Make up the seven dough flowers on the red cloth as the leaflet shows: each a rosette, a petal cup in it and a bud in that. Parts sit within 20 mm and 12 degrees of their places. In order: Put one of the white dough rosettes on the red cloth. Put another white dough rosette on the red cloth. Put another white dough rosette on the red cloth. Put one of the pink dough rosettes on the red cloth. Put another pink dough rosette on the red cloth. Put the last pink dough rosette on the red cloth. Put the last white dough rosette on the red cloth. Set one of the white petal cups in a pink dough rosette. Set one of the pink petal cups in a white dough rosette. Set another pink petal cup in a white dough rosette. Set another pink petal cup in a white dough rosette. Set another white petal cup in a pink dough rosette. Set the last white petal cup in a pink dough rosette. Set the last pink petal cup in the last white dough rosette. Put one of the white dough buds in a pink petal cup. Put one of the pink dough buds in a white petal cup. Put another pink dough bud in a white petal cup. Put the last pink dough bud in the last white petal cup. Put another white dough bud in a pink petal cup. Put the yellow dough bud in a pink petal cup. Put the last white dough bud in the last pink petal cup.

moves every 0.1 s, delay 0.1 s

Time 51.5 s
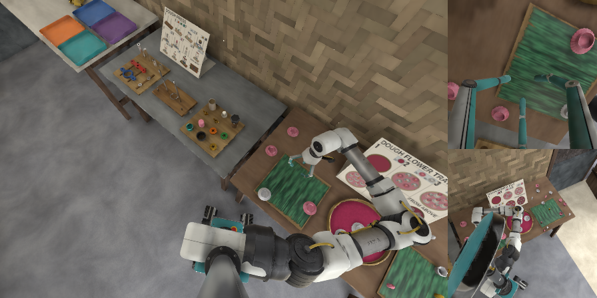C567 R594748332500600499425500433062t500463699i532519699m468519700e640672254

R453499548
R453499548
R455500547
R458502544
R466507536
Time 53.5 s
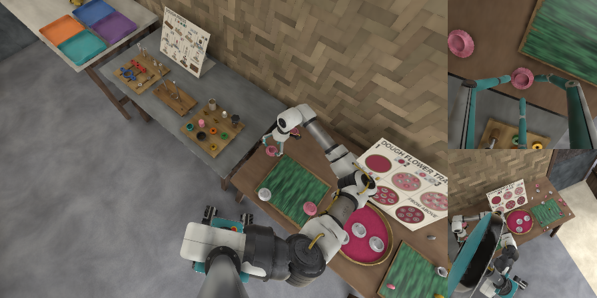C567 R567755361500600500425500433062t500463699i532519699m468519700e620684290

R500506499t500503500i498499500m502498500
R500514499i497498500m503498500
R500520499t500507499i491495498m509495498
R499521499t500501500i499500500m501500500
R498518499t500505499i495497499m505497499
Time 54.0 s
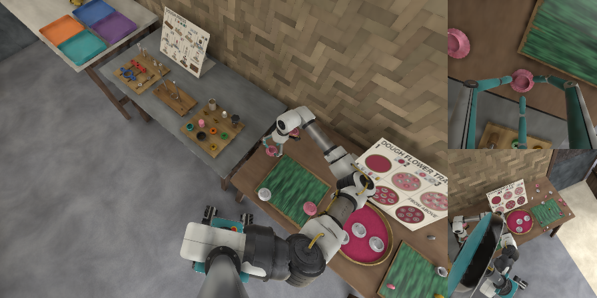C567 R568760361500600500425500433050t500468699i527516699m473515699e619686289

R498515499t500498501i503501501m497501501
R499508500
hold
R499500499t500499500m499501500
hold
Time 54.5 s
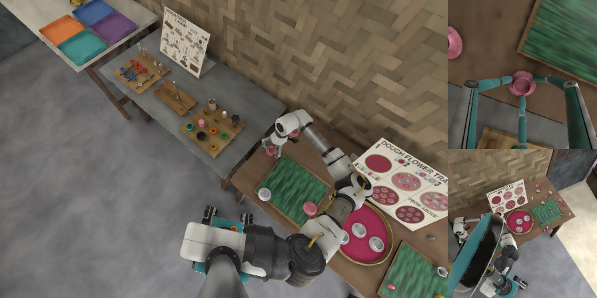C567 R568766361500600500425500433054t500467700i529516699m471516699e619688289

hold
Rt500505500i496498500m504498500
hold
Rt500505500i496498500m504498500
Rt500505500i496498500m504498500
Rt500505500i496498500m504498500
Rt500505500i496498500m504497500
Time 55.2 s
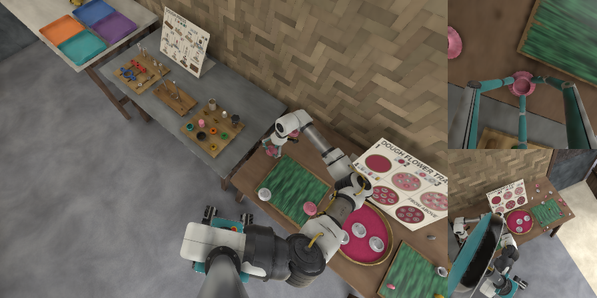C567 R568766361500600500425500433043t500473700i524514699m476514699e619688289

R499493499t500502500i499500500m501499500e503495499
R499484499t500505498i494496498m506496498e504491500
R499474499t500509497i489493496m512493496
R499467500t500512496i486491495m515491495
R499471499t500511497i486492496
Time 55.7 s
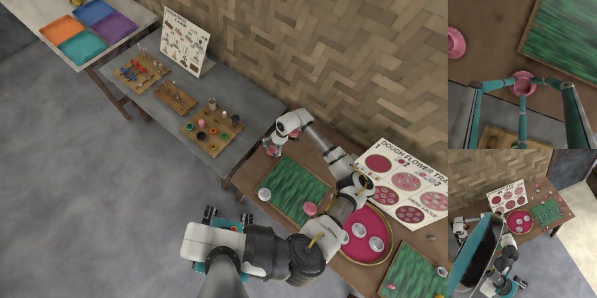C567 R568762361500600500425500433038t500476699i523513699m477514699e620686289

R499481500
hold
hold
hold
R503489494500499501500
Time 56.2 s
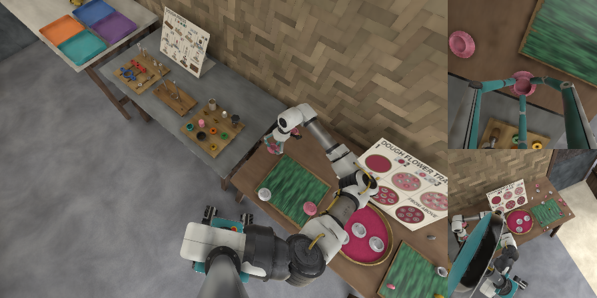C567 R568754361500600500425500433037t500476699i522513699m478514699e620683290

R509482487500498501500
R520480474500497500500
R530485463500497500500
R537492454500497500500
R541496449500497500500
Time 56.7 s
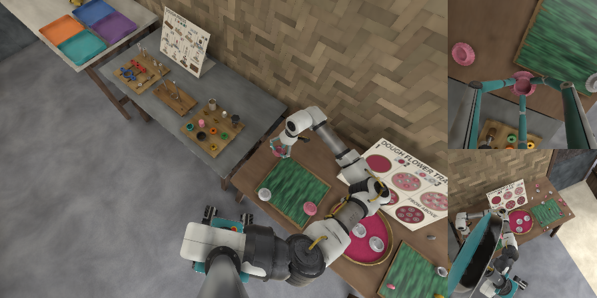C567 R575749352500600500428500431037t500476699i522513699m478514699e627680282

R543499447500497500500
R543499447500497500500
R543499447499497500500
R542499447499497500500
R543499446499497500500
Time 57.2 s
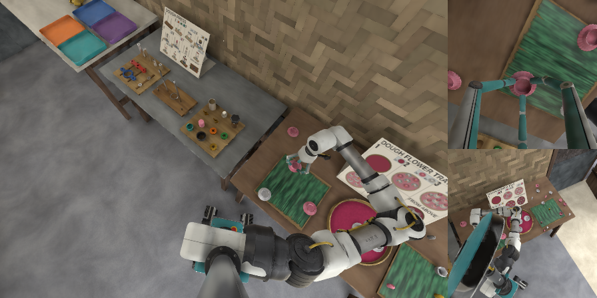C567 R594749330500600501431500428037t500476699i522513699m478514699e639674257

R543499446500497500500
R543498447500497500500i486493496
R542498447499497500500
R541499446499498500500
R541499445499497500500
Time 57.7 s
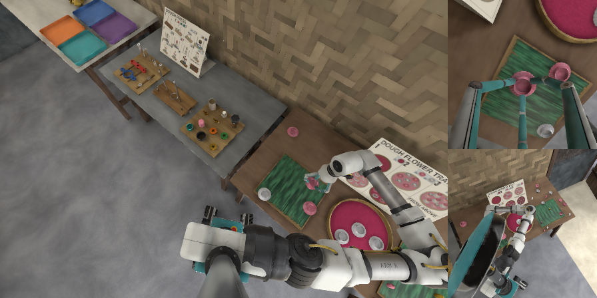C567 R613749308500600500434500425037t500476699i522513699m477513699e643660229

R540499444500497500500
R539498444500497500500t500509498m515493496e484460444
R538498443500497500500e481463447
R537499443
R536499442500498500500
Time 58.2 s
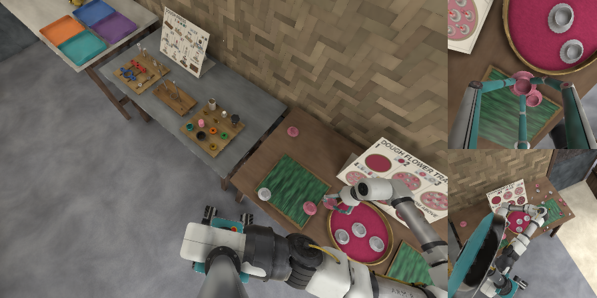C567 R630749284500600500438500422037t500476699i522513699m478514699e638643204

R534499441500497500500
R533499440500497500500
R533499439500497500500e474479463
R532499439500497500500e474484465
R532499439e475489468
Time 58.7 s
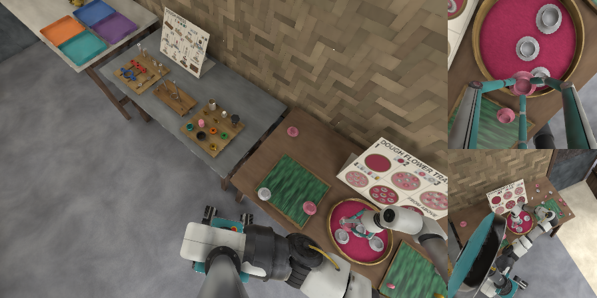C567 R645749259499600500441500419037t500476699i522513699m478514699e628630187

R531502441500497500500e478493472
R529506445500497499500e482499477
R523514455500497499500
R517522467500497499500i485494496m515492495
R509526481
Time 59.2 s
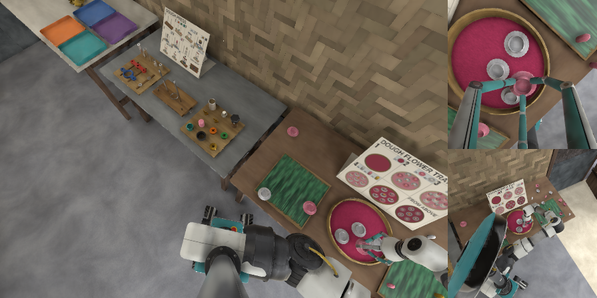C567 R658752236499600501444500417037t500476699i522513699m478514699e618626176

R504526492
R500522498
R499519500
R498514501
R499509501
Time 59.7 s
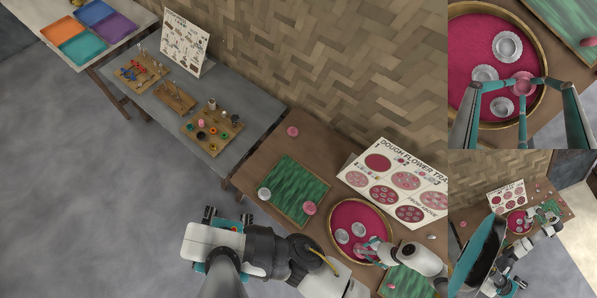C567 R660763233500600500446500416037t500476699i522513699m478514699e620630177

R499504501
hold
hold
R499501500500500501500t500506498i489495497m512495497
R498500500t500502499i496498499m504498499
Rt500499500i501500500m499500500
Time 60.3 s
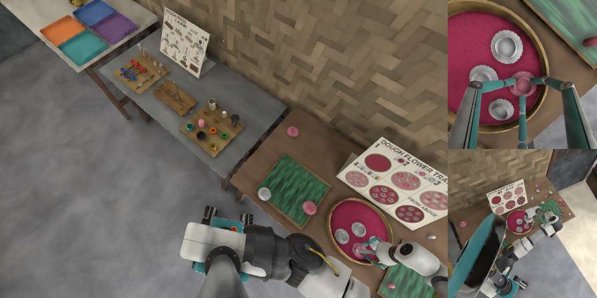C567 R660764233500600500446500416037t500477699i522513699m478514699e622631178

R498499501t500499500i501501500m499501500
R498492501t500498500i501501500m499501500
R498483502t500498500i502501500m498501500
R497470506t500493500i505503500m495503500e493493493
R494463514t500490500i508504500m492504500e493492494
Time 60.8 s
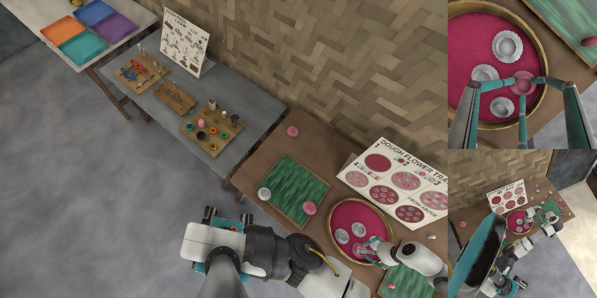C567 R660761233499600500446500416044t500473699i525515699m475515699e621630177

R489464530m494503500e500494502
R483471546t500495500e510498514
R479482558t500498501e520505525
R477491563e526511531
R476496565e529517536
